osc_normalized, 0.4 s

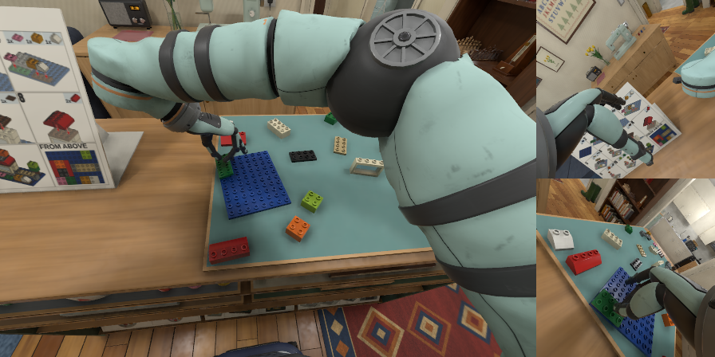R 561 26 54, 0 0 -100, 18 -98 0, 22, tips 13 29 104, 17 87 105, 4 42 105. L 504 278 332, 0 0 -100, -100 0 0, 81, tips 13 10 103, 18 -89 104, 3 -90 105. Base. Head -9 32. Camera 252 -11 345, 62 -13 -77, -14 -99 5

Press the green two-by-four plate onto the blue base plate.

[0.000, 0.000, 0.000, 0.000, 0.000, 0.000, 0.55, -0.003, 0.020, 0.000, 0.000, 0.000, 0.000, 0.000, 0.000, 0.000, 0.000, 0.000, 0.000, 0.000, 0.000, 0.000, -1.00, 0.000, 0.000, 0.000, 0.000, 0.000, 0.000, 0.000, 0.000, 0.000, 0.000, 0.000, 0.000, 0.000, 0.000]
